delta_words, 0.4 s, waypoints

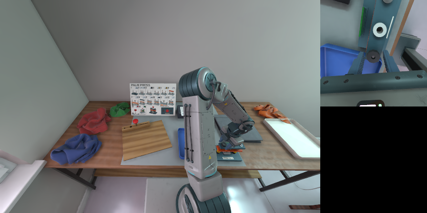R 398 620 336, 0 100 0, 29 0 -96, 42. Base. Head 0 42. Camera 1553, 0 67 74, 100 0 0

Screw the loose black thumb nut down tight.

R near 1 ccw 3 B500500500
